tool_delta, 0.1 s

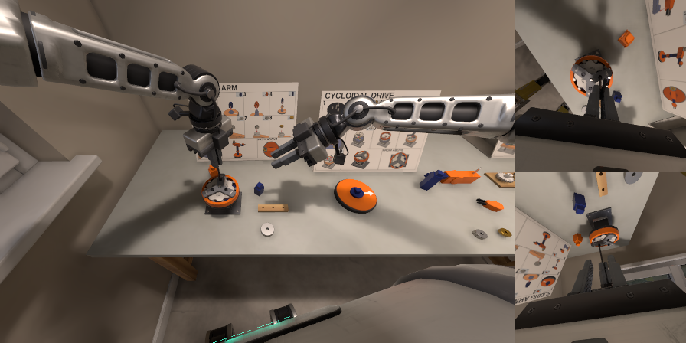R 52 323 328, -77 64 1, -1 0 -100, 28. L -115 346 340, -2 100 1, 57 0 82, 5. Base. Head -14 49. Camera 530, 0 75 66, 100 0 0

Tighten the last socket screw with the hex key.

R500500500500500500500 L501499503500500500496
